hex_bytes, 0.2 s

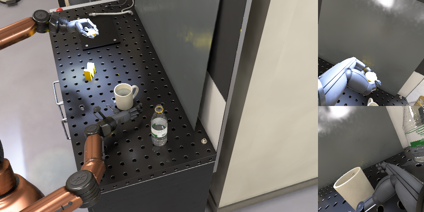R -155 1205 1071, 1 18 98, 100 -1 -1, 81, tips 13 -31 89, 18 111 89, 3 110 91, -11 111 88. L -259 925 1193, 76 28 -59, -61 0 -79, 8, tips 13 -22 103, 14 -46 104, 5 -39 51, -8 -37 46. Camera 1260, 0 75 66, 100 0 0

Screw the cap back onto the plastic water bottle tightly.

8038096DF8008008000008008008008008008008008008008008008007FC7FA8038198017F7FF6800800800800800800800800800800800800
